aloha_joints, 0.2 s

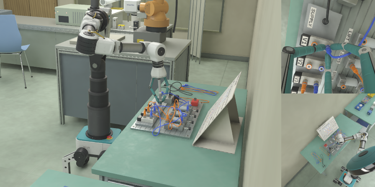R joints 72 79 -83 124 78 -76 66, 479 -382 73, 10 6 -99, 93 -35 7, 12, tips 0 -13 199, 11 6 199, -10 6 199. Torso joints 342. Base. Camera 683 -2142 787, -17 92 -36, 98 19 3
[1.261, 1.383, -1.441, 2.165, 1.355, -1.318, 1.153, 0.07, 0.000, -0.013, 0.199, 0.011, 0.006, 0.199, -0.010, 0.006, 0.199, 0.342, 0.000, 0.000, 0.000]

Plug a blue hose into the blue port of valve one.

[1.272, 1.386, -1.430, 2.173, 1.368, -1.335, 1.155, 0.13, 0.000, -0.017, 0.200, 0.015, 0.009, 0.200, -0.015, 0.009, 0.200, 0.342, 0.000, 0.000, 0.000]
